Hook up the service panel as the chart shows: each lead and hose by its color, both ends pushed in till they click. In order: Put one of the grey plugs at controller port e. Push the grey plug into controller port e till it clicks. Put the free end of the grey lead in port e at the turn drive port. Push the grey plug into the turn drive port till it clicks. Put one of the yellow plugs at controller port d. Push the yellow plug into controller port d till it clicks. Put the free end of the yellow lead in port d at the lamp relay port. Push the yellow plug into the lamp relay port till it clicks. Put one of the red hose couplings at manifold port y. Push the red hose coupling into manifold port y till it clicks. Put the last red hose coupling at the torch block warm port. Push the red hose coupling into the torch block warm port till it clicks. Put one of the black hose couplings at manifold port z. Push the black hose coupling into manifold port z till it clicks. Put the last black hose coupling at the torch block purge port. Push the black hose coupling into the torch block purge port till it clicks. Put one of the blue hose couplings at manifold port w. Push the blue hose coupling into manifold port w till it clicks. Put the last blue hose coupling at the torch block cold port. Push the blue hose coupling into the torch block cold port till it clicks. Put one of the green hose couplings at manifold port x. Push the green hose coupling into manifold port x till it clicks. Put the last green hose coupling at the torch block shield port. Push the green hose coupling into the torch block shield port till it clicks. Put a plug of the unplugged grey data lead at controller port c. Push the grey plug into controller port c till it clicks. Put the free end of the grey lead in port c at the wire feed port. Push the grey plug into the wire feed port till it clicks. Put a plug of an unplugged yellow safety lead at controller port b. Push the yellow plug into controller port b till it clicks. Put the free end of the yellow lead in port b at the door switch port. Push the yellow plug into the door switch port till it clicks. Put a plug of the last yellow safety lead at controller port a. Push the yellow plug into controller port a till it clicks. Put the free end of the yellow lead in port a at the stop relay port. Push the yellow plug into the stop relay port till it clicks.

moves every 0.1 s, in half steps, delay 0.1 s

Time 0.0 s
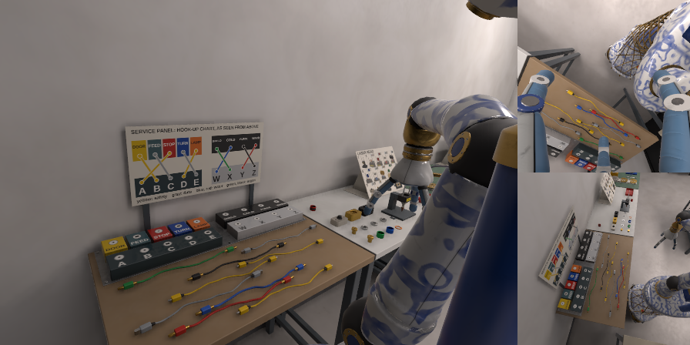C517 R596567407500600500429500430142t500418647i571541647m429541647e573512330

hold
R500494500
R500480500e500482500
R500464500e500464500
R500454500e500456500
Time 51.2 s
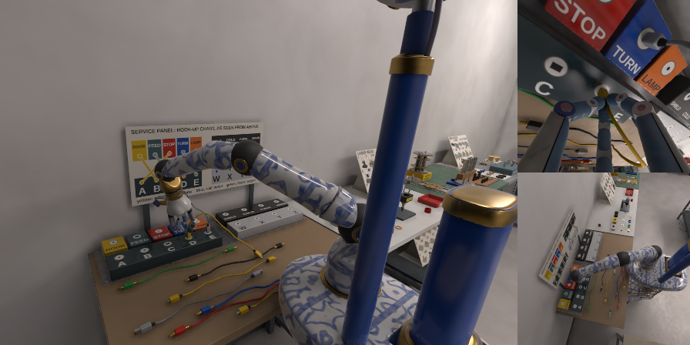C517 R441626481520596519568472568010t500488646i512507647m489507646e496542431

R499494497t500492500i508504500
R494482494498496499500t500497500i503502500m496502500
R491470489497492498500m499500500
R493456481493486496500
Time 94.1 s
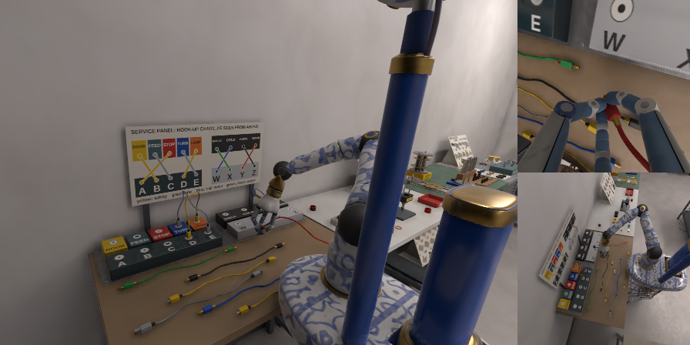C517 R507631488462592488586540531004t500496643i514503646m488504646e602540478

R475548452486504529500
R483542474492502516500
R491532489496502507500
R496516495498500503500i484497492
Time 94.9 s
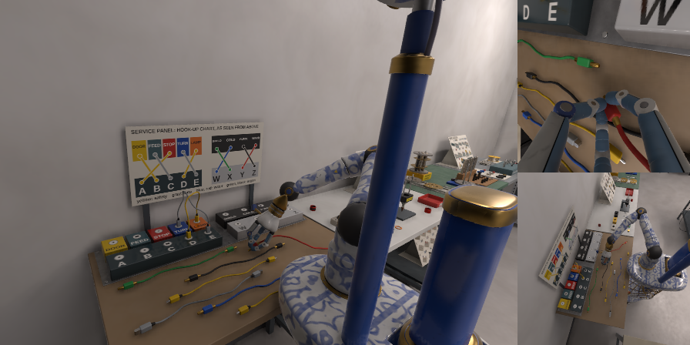C517 R502640481449584483580554526005t500496643i514503646m488503646e605550481

R500498500t500501499i492499497m507498497
R500496500t500499500i499500500m500500499
R500496500i501501500m499501500
Rt500498500i501501500m499501500
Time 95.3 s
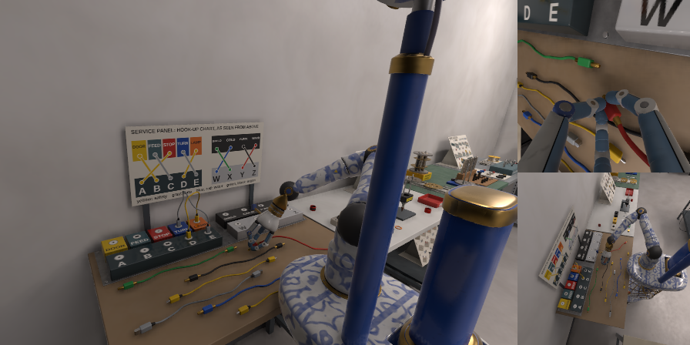C517 R502640481449584483580554526007t500495643i515504647m486504646e605549481

R500498500t500497500i501501499m499501499
Rt500496500i502502499m498502499
Rt500488502i507506500m493506500
Rt500487503i505506501m494506501
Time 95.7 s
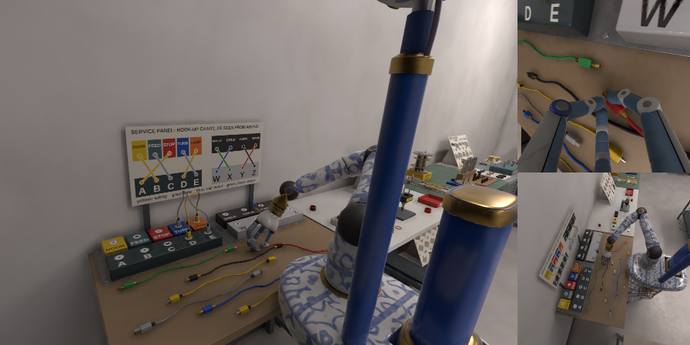C517 R502639481449584483580554526016t500489643i518506646m484506645e605549481

Rt500489503i502505501
R502498501
R506492502t500497501m499502501
R512480503
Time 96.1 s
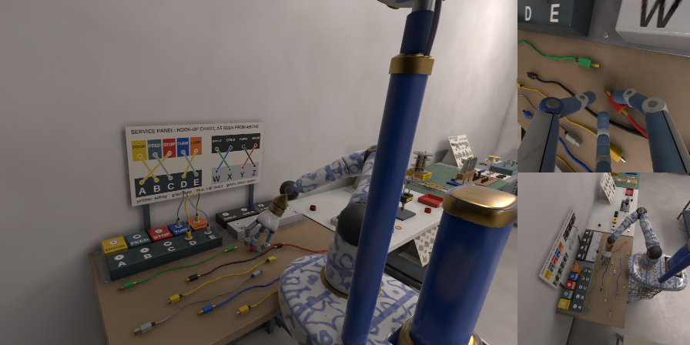C517 R503639481449584483580554526030t500478646i520511647m480511646e606549480

R520466506m500501500
R525456509
R528452512
R529454510
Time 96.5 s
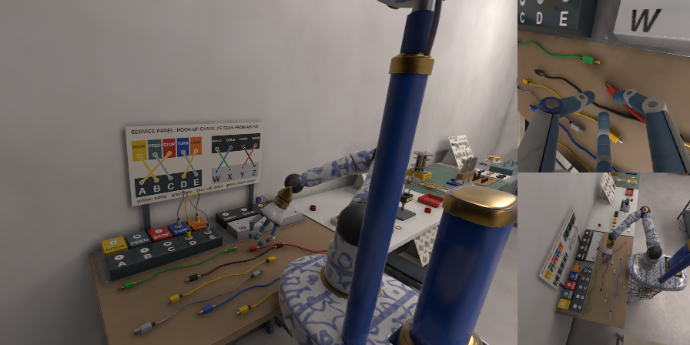C517 R508630483449584483580554526030t500477646i520511647m480512646e613546475

R522464507
R512476503
R505490503
hold
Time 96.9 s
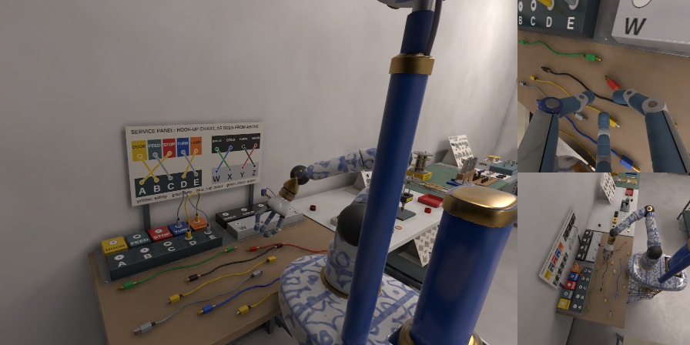C517 R511624484449584483580554526030t500477646i520511647m480512646e617545472

hold
hold
hold
R498510499501502503500i499500500
R496522499500504507500t500504499i494497498m506497498
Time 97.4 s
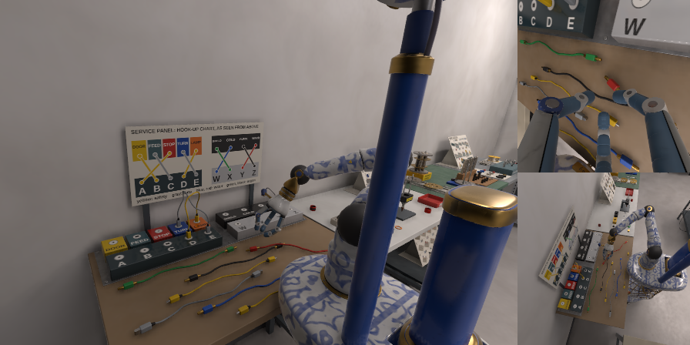C517 R511625484448584483580554526030t500477646i520511647m480512646e617546472

R493538500499506512500t500501500i499499500m502499500
R490552501499506512500t500505498i494496497m506496497
R488554499499506512500t500499501i501501501m499501501
R487548498499506509500t500499501m498501501
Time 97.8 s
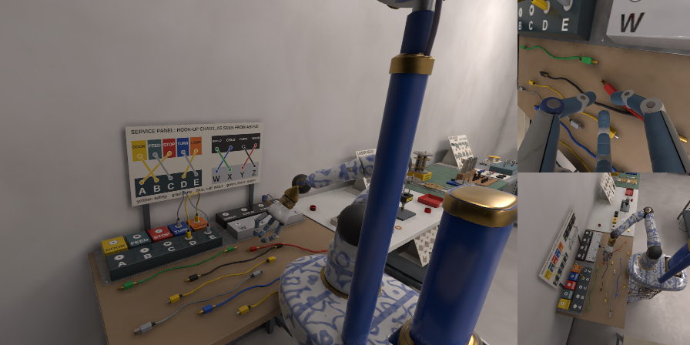C517 R509634484441580484576561523021t500481645i516509645m484509645e618554475

R486538496
R485528497501502503500
R489518498
R494510498i501500500
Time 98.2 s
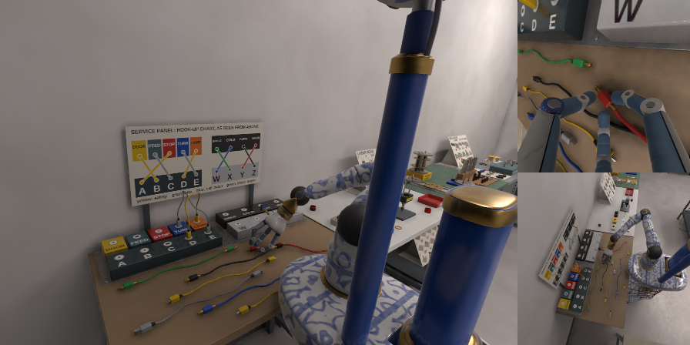C517 R506642483438577485574564521026t500479647i518511647m482511646e616557478

hold
hold
hold
R500500500t500503500i497499500m502499500
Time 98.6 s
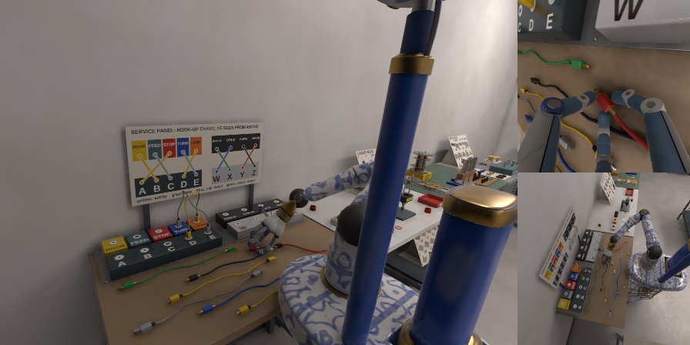C517 R506642483438577486574564521026t500479647i519511647m482511646e615557478

Rt500505500i495498500m504498500
R500502500t500505500i495497500
Rt500505500i495497500m504498500
Rt500505500i495497500m504498500
Rt500505500i499500500m499500500
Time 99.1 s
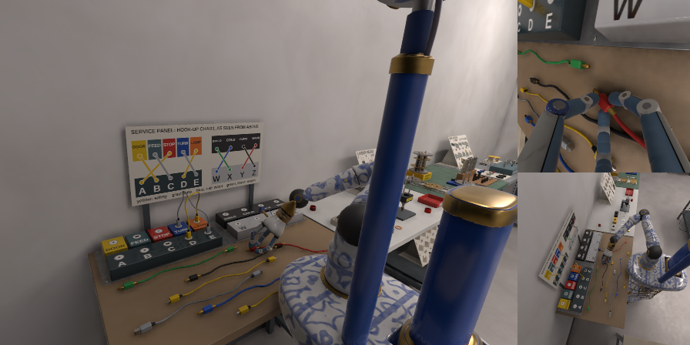C517 R506643483438577486574564521016t500485647i514508647m485509647e615557478

Rt500505500
Rt500502498i494497497m505498498
Rt500505497i489493495m511495496
Rm510495496
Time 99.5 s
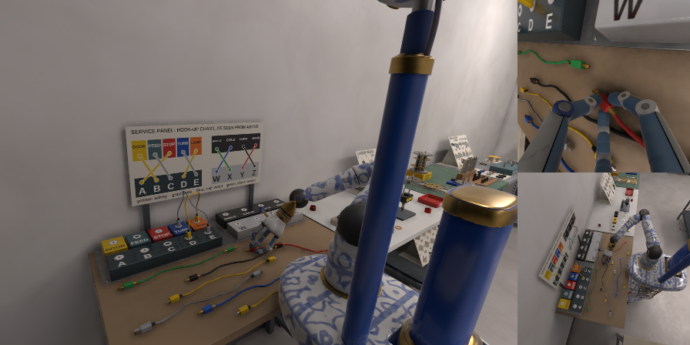C517 R506643483438577486574564521014t500489647i513508647m484509647e615557478

Rt500505497i489495495
Rt500506497i488495494m510496495
R500502500t500507497m512496495
Rt500507497i486494493m513495494
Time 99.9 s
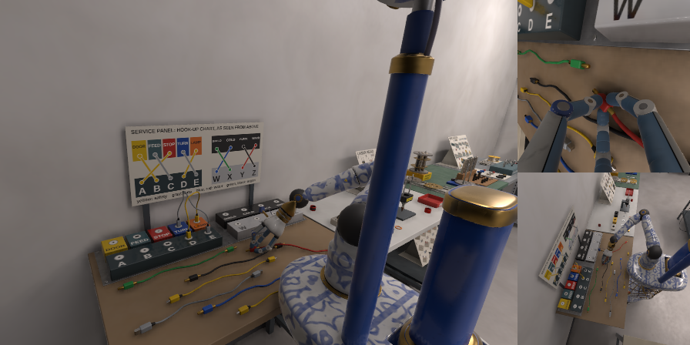C517 R506643483438577486574564521010t500490646i512506647m486507646e615557478

R500502500t500507496i485494492m514495493
Rt500508496i484493491m515494492
Rm516494492
Rt500508496
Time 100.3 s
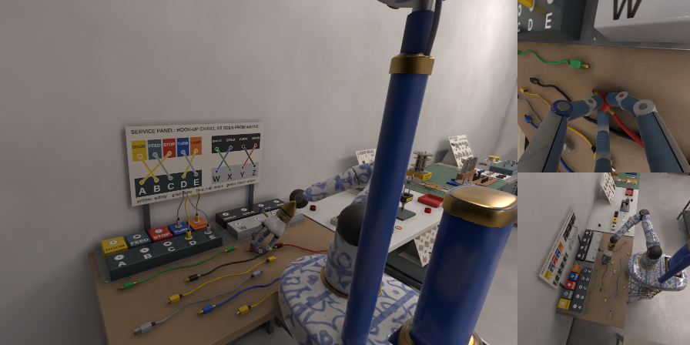C517 R506643483438577486574564521009t500490645i512506647m486507646e615557478

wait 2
R500490500501500498500
R502478501501500496500
R505462503503500492500i483493490
R509448511503500488500
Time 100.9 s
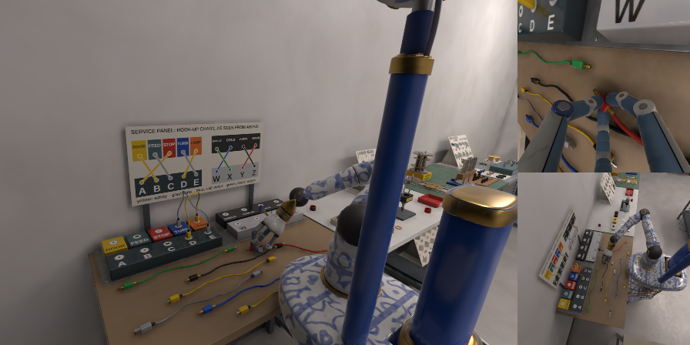C517 R506640484439578486576562521009t500491645i512506647m486507646e614553477

R514444533507500476500
R518448555510498463500m517495491
R521456577514498450500
R524460593516500441500
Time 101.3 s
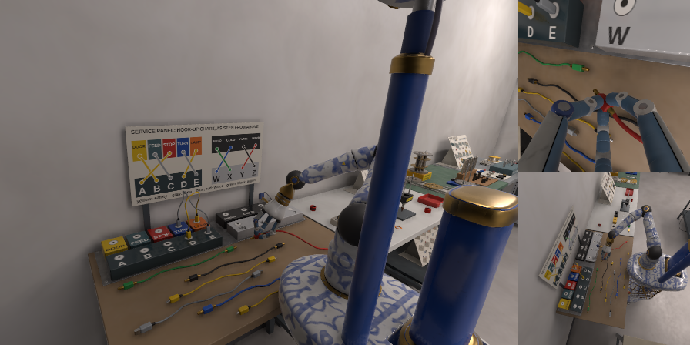C517 R510629492458590491587543525009t500491645i512505647m486507646e605538476

R523466602518502437500t500507497i483494491
R523472607519500436500
R520478607520500434500
R520482610521500432500
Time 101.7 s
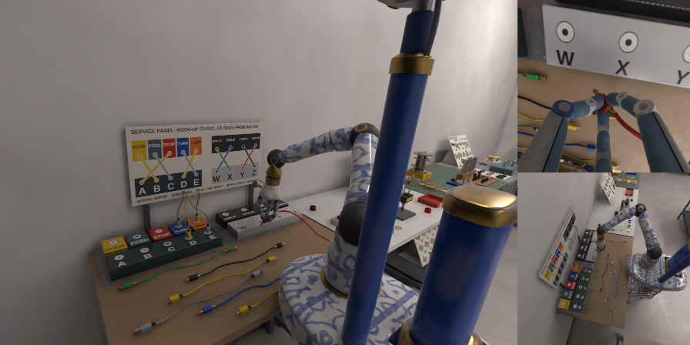C517 R517622515502600503596498527009t500491645i512506647m487507646e580531480

R520488607522500435500
R519492602521500437500
R517502583518500445500
R512516561516498455500
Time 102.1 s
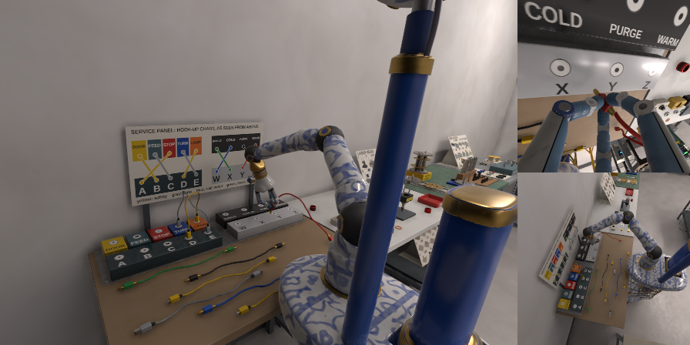C517 R523619537545588514585453523008t500492645i512506647m487507646e554541484

R508522534512498472500t501504498i482495490m518494490
R503520514507498486500t501502498i481496490
R502512504
Rt501502499i482496491m518495491
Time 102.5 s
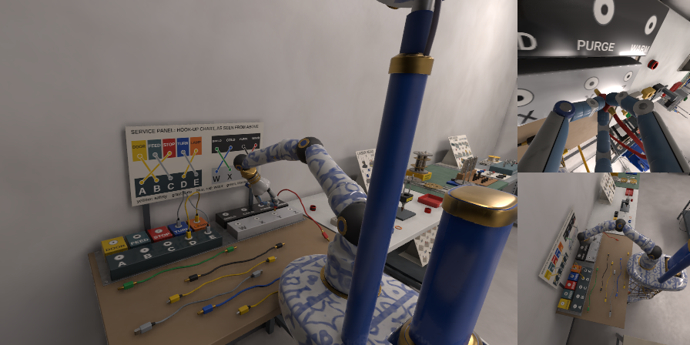C517 R524623544560578519575437520007t500493644i512505647m487507646e547547485

R502500501501500498500
R500500500
Ri481497490
Rt501502499m518495490
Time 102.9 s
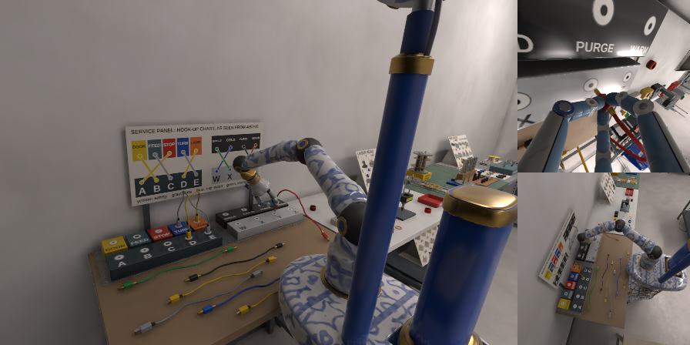C517 R525623544560577520575437519007t500493644i512505647m487507646e547547485

hold
Rt501501499
hold
R500502500t501501500m519496490
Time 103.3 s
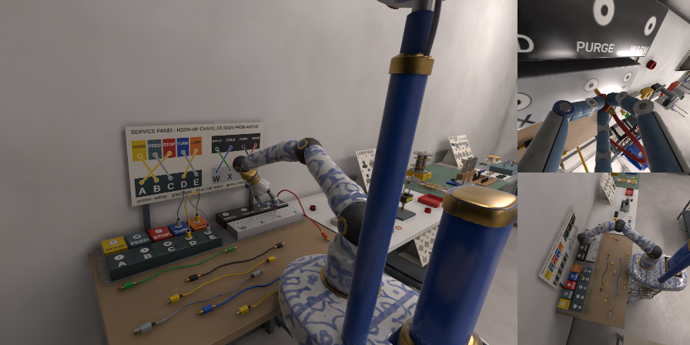C517 R525623544560577520575437519007t500493644i512505647m487507646e547547485

R500508500498500503500t501501500
R500512500497500505500t501501500
R500512500t501501500
R500512500t501500500i481498490
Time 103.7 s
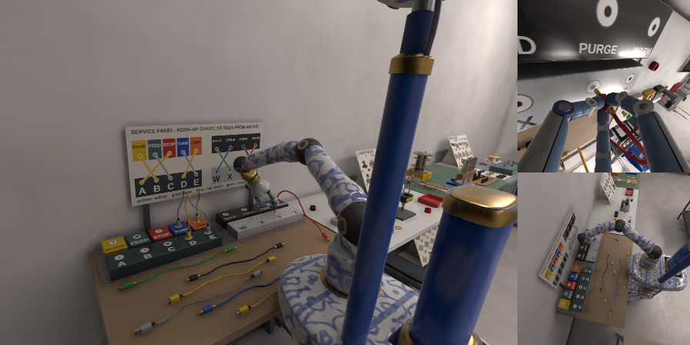C517 R525625544559579519576438520008t500492644i512505647m487507646e547548485

R500512500t501500500
R500512500t501500500i480498490
R500512500t501501500
R500512500t501500500
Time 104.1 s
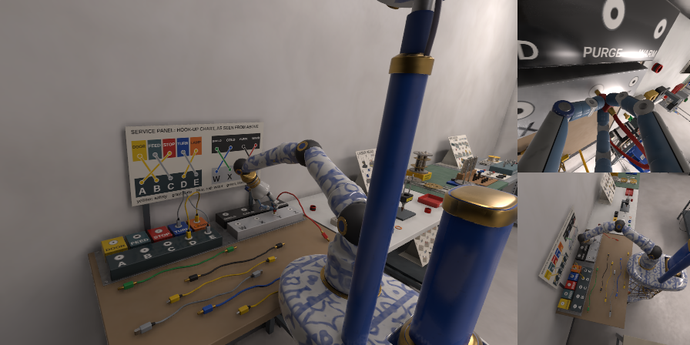C517 R524628544559579519576438520008t500493644i512506646m487507646e547549486

Rt501500500m519495490
Rt501500500
Rt501500500
Rt501500500
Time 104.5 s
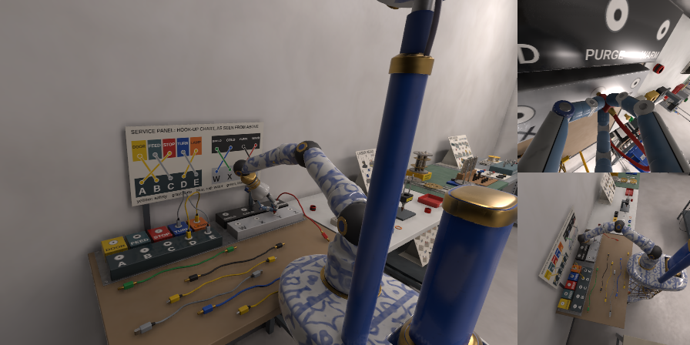C517 R524629544559579519576438520008t500493644i511506647m486507646e547550486

Rt501500500
Rt501500500
hold
hold
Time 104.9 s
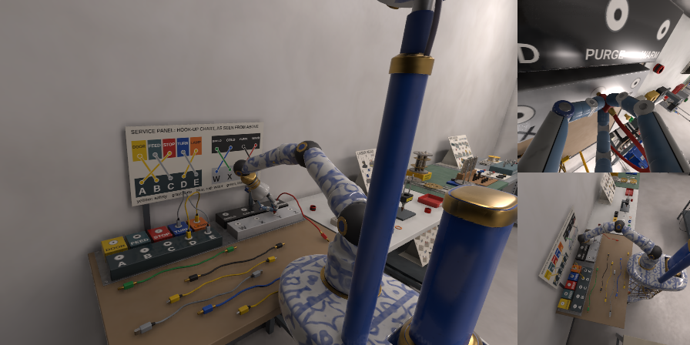C517 R524629544559579519576438520008t500493644i511506647m486507646e547550486

hold
hold
hold
Ri485495492m515495492
